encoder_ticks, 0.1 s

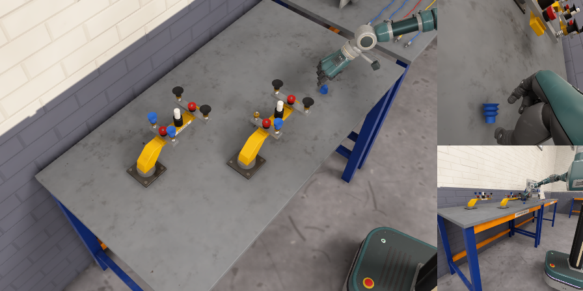R joints 105 62 -125 92 114 -31 -53, 593 -275 912, 24 -14 -96, 47 88 -1, 26, tips 15 18 124, 15 76 125, 6 43 74, -10 40 66, -21 39 60. Torso joints 689. Base. Camera 373 950 2155, 29 -50 -82, -88 -48 -2
3241,2752,629,3093,3347,1693,1447,26,15,18,124,15,76,125,6,43,74,-10,40,66,-21,39,60,689,0,0,2048

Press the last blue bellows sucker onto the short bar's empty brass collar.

3322,2745,523,3175,3060,1782,1812,26,14,18,124,15,75,125,6,44,74,-10,40,66,-21,39,60,689,0,0,2048
